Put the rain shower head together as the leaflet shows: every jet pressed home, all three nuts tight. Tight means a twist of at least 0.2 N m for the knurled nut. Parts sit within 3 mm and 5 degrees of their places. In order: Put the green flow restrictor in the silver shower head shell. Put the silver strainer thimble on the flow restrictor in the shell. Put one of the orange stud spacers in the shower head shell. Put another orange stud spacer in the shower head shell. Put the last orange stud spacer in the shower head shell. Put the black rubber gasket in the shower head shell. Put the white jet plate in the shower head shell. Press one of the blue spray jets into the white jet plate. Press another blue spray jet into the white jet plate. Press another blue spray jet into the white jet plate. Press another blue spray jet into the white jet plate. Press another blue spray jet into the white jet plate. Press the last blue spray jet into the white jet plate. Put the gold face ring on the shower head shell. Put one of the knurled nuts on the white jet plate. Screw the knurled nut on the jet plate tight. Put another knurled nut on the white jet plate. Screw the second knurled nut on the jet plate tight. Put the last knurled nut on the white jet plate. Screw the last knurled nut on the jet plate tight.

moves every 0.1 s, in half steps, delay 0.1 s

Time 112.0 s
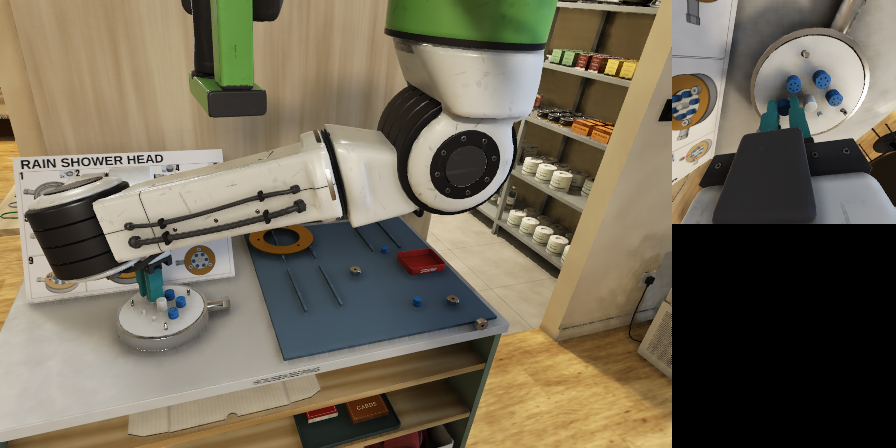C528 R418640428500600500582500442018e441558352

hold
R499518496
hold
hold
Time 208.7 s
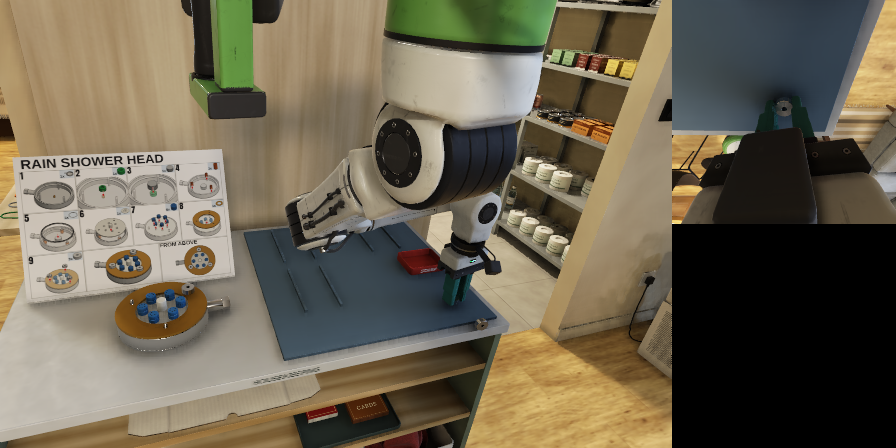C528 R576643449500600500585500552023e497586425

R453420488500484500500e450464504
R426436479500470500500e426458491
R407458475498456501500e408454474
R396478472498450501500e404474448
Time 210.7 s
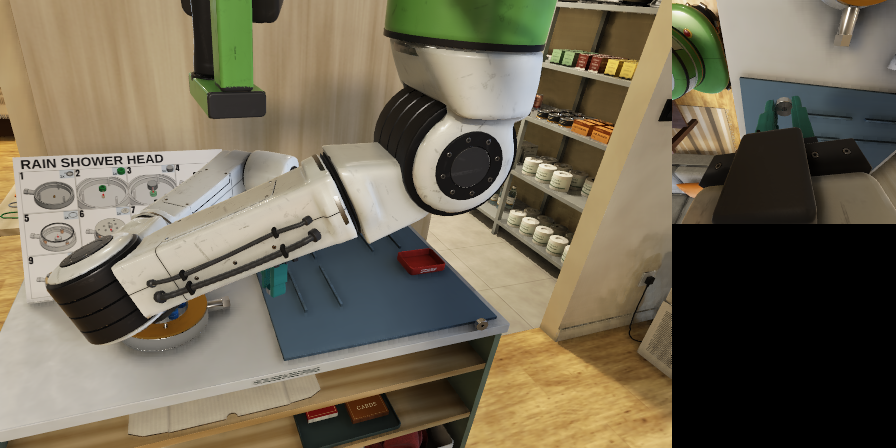C528 R474627420501600500433501574023e448571340

R393500471500446500500e511496448
R394500470498448501500e510496457
R394500470498452501500e508494467
R398504472500462500500e506494473
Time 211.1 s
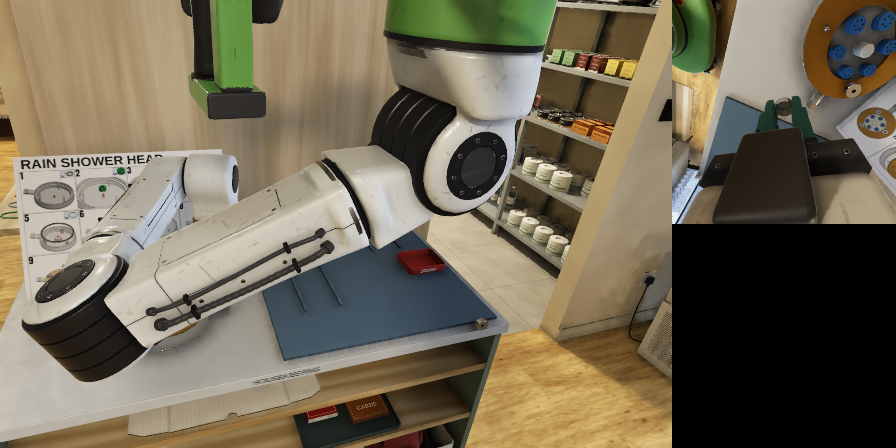C528 R451627414501600500409501542023e450570331

R407506475501474502500e508504482
R426510479500486503500e508508491
R450516485
R473510494
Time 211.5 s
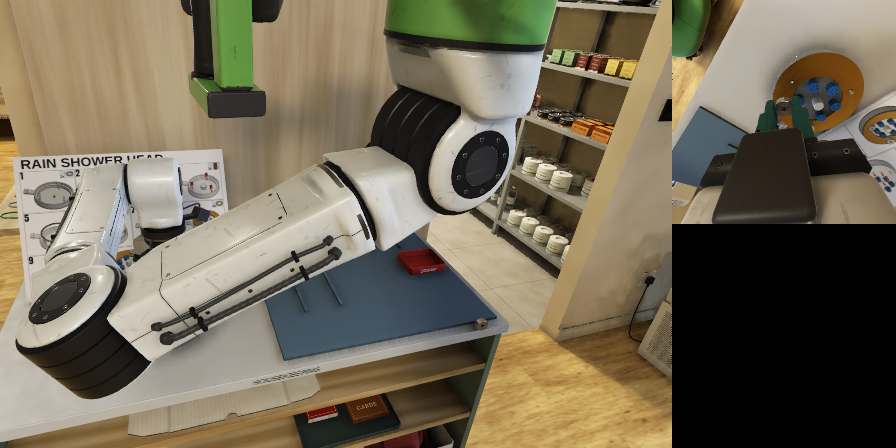C528 R433629409501600500404501526023e451571328

R490502498
hold
R502500499
hold
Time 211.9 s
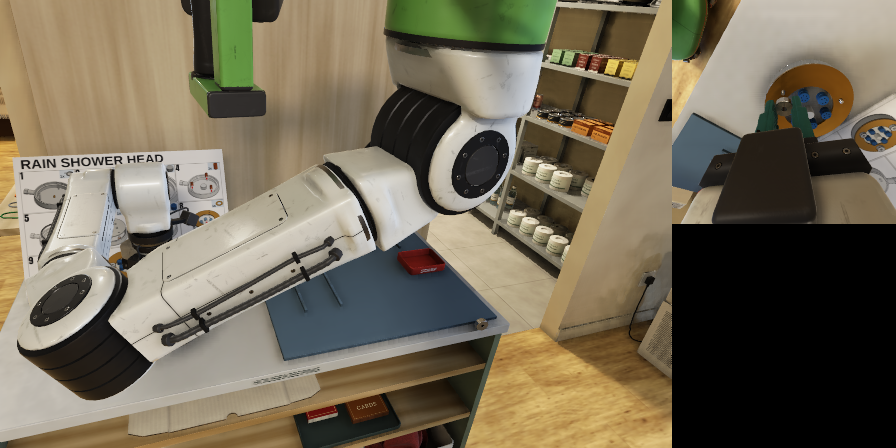C528 R431630408500600500404500527023e451571328

hold
R501500502
hold
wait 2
R503512500
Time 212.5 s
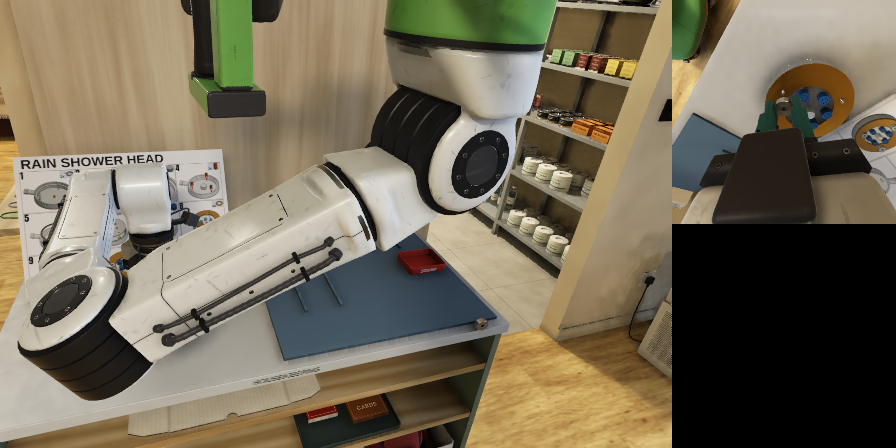C528 R431630408500600500404500527023e451571328

R503524500
R500528500
R500524500
R500518500
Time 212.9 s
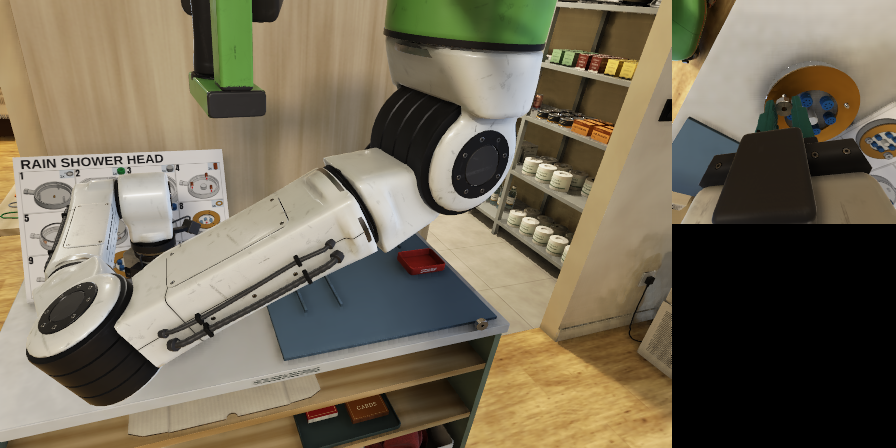C528 R431636409500600500404500527023e453574329

R500514500
R500512500
R500510500
R500510500
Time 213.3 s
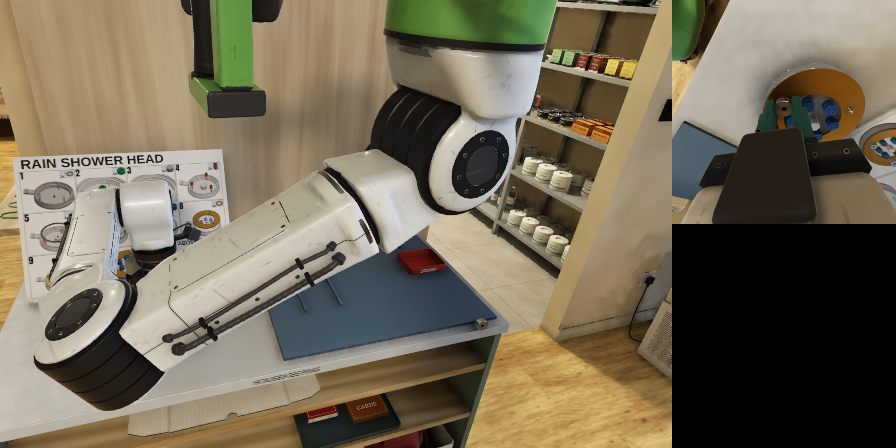C528 R431638409500600500404500527023e453576329

R500510500
hold
hold
R500504500501542502500e490482495
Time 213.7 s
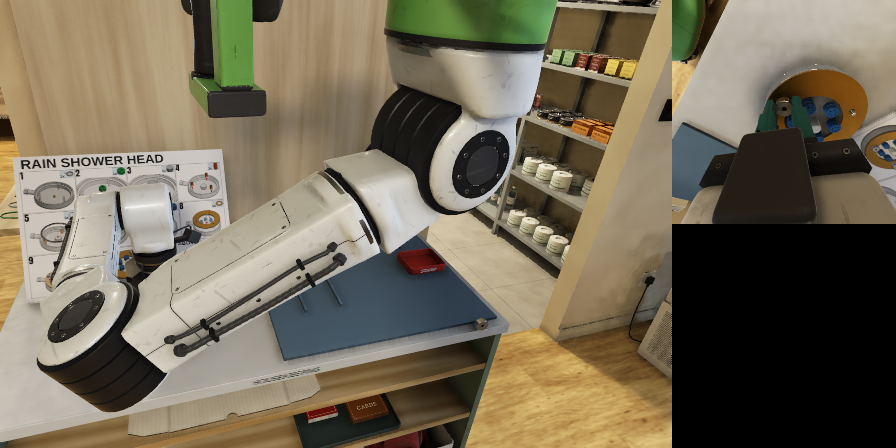C528 R431639408501600499404501527023e454576329

R500504500503588500500
R500504500500608500500
R500504500500608500500e483466502
R500504500500608500500
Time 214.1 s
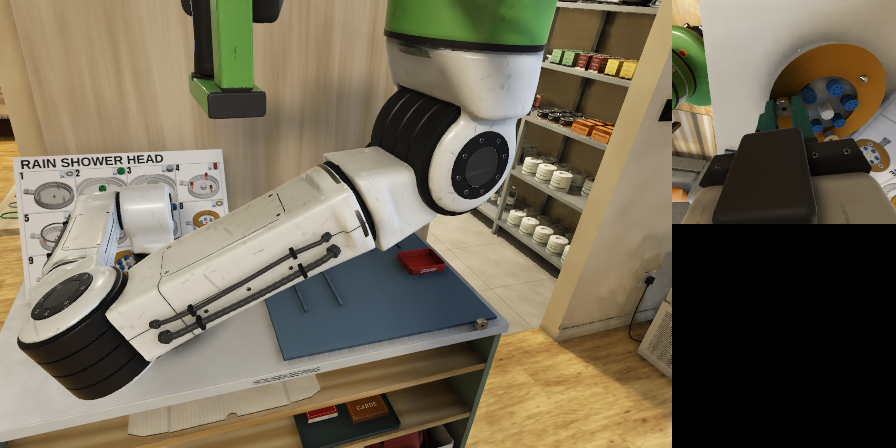C528 R431639408501600500443500582023e450569329

R500504500501610502500e483464502
R500504500501610502500
R500504500500608500500
R500504500500608500500
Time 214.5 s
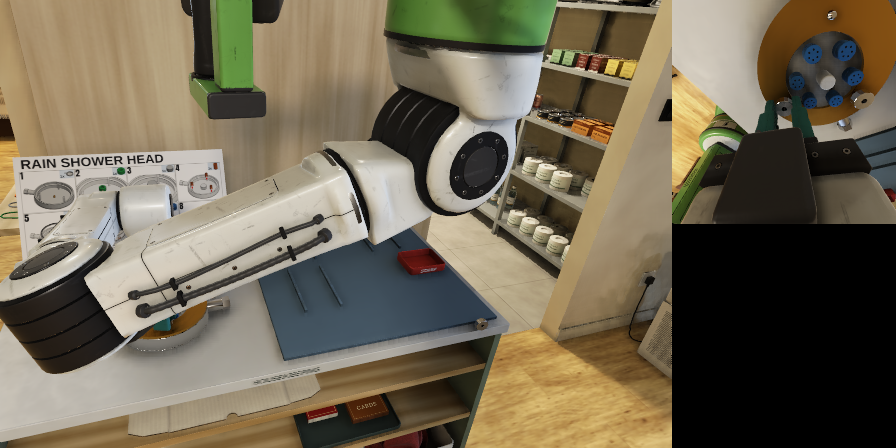C528 R431639408500600500518500598023e447563329

R499504498500610500500e488472505
R499504498500610500500
R499504498500610500500e490474506
R500504500500608500500
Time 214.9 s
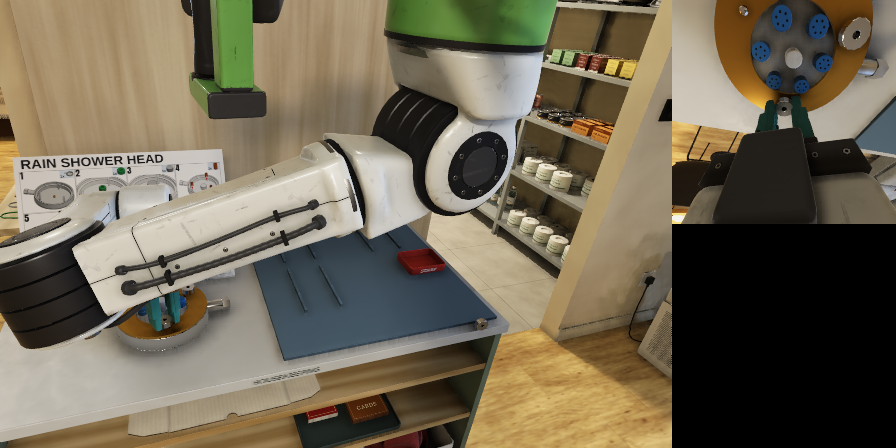C528 R431639408500600500583500556023e445557330

R500504500500608500500e491476505
R500504500500610500500
R499504498500610500500
R497504500502608499500e494482505
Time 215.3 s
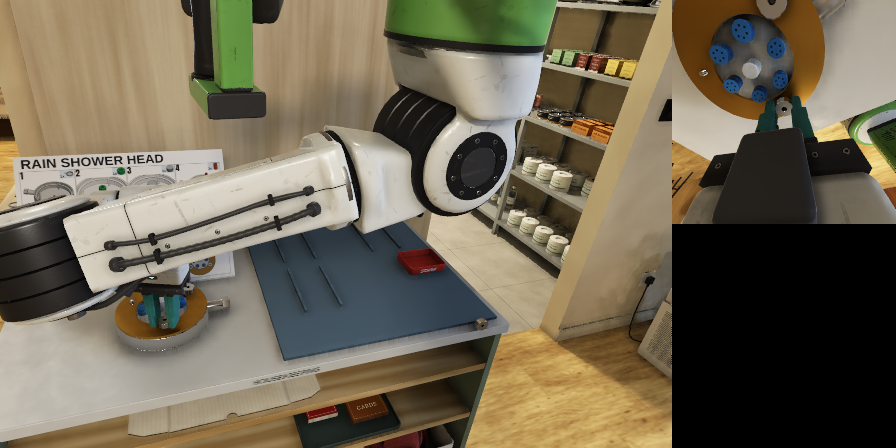C528 R431639408500600500598500480023e443553331

R498504501500608500500
R498504501501610502500
R498504501501610502500e494482508
R498504501501610502500
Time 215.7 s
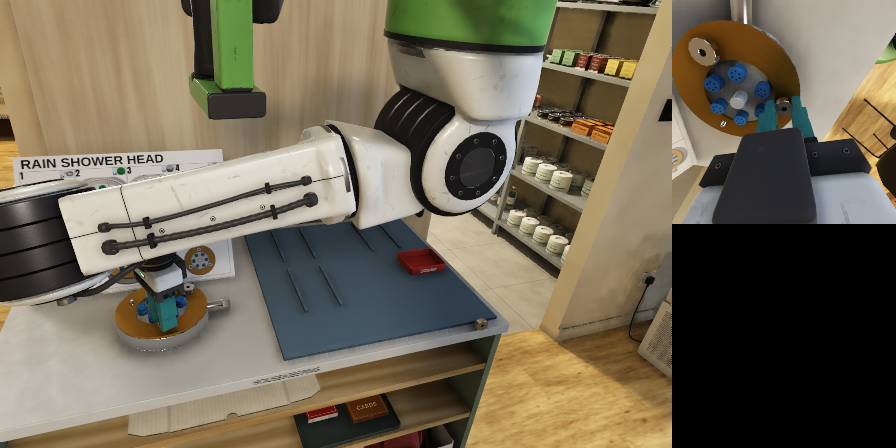C528 R431639408501600500555500416023e442549333

R498504501501610502500
R498504501500608500500e495486510
R498504501500608500500
R498504501503610500500e503510497
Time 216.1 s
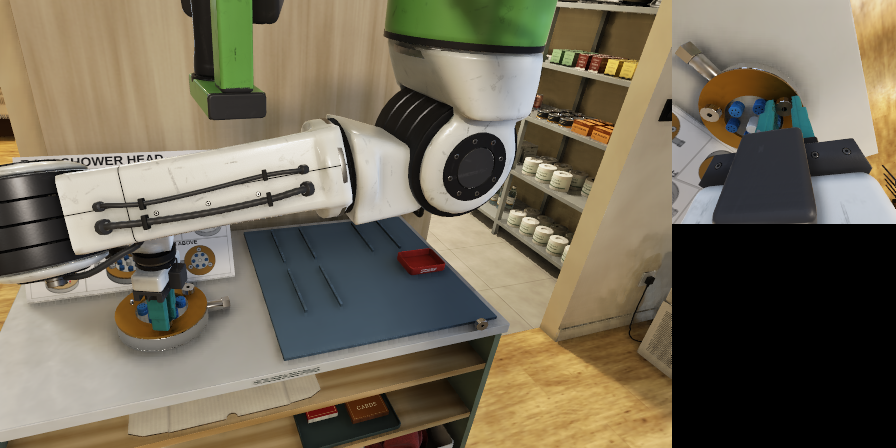C528 R431639408501600499489499401023e441546334

R498504501503610500500
R498504501503608500500
R498504501501602502500
R498504501500566500500
